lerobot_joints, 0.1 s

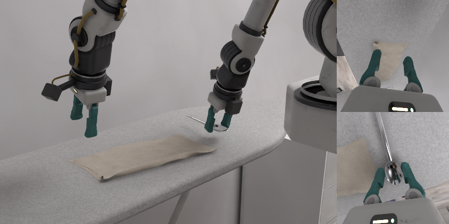R joints -36 48 -10 109 -36 10 76, 466 -21 925, 33 -7 -94, -19 -98 1, 35. L joints 43 41 23 103 -13 24 -113, 501 345 1010, 30 -3 -95, 95 -11 31, 50. Torso joints 776. Camera -229 790 1299, 70 -65 -31, -68 -73 -1
{"right_j1.pos": -35.6, "right_j2.pos": 48.5, "right_j3.pos": -10.0, "right_j4.pos": 108.8, "right_j5.pos": -36.0, "right_j6.pos": 9.8, "right_j7.pos": 75.8, "right_grip.pos": 49, "left_j1.pos": 43.4, "left_j2.pos": 40.5, "left_j3.pos": 23.3, "left_j4.pos": 103.0, "left_j5.pos": -13.0, "left_j6.pos": 24.1, "left_j7.pos": -112.5, "left_grip.pos": 69, "t1.pos": 775.7}

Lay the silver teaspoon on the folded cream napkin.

{"right_j1.pos": -31.5, "right_j2.pos": 46.7, "right_j3.pos": -5.4, "right_j4.pos": 108.6, "right_j5.pos": -39.2, "right_j6.pos": 9.6, "right_j7.pos": 68.3, "right_grip.pos": 36, "left_j1.pos": 43.4, "left_j2.pos": 40.5, "left_j3.pos": 23.3, "left_j4.pos": 103.0, "left_j5.pos": -13.0, "left_j6.pos": 24.0, "left_j7.pos": -112.5, "left_grip.pos": 69, "t1.pos": 775.8}
